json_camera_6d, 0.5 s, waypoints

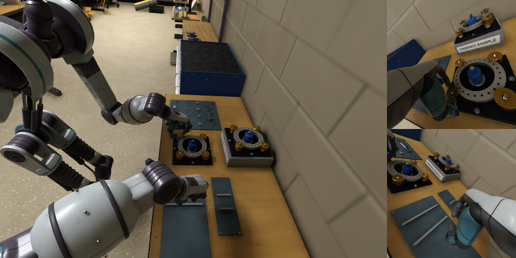R -12 257 692, -10 74 67, 88 -25 40, 10, tips 24 37 133, 26 79 135, 8 54 93. L -73 32 1022, -5 76 65, -81 35 -46, 18, tips 24 -31 134, 26 -83 136, 9 -56 79. Base. Camera 1554, 8 -74 -66
{"right": {"position": [-0.012, 0.257, 0.692], "rotation": [-0.460, -0.627, 0.629, 0.883, -0.247, 0.399], "gripper": 0.010, "thumb": [0.024, 0.037, 0.133], "index": [0.026, 0.079, 0.135], "middle": [0.008, 0.054, 0.093]}, "left": {"position": [-0.073, 0.032, 1.022], "rotation": [0.579, 0.550, -0.602, -0.814, 0.349, -0.464], "gripper": 0.018, "thumb": [0.024, -0.031, 0.134], "index": [0.026, -0.083, 0.136], "middle": [0.009, -0.056, 0.079]}, "base": [0.000, 0.000, 0.000]}

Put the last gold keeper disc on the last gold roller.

{"right": {"position": [-0.012, 0.257, 0.692], "rotation": [-0.460, -0.628, 0.628, 0.883, -0.247, 0.400], "gripper": 0.010, "thumb": [0.024, 0.037, 0.133], "index": [0.026, 0.080, 0.135], "middle": [0.008, 0.054, 0.093]}, "left": {"position": [-0.073, 0.032, 1.022], "rotation": [0.579, 0.551, -0.601, -0.814, 0.348, -0.465], "gripper": 0.021, "thumb": [0.024, -0.028, 0.134], "index": [0.026, -0.085, 0.136], "middle": [0.009, -0.056, 0.079]}, "base": [0.000, 0.000, 0.000]}
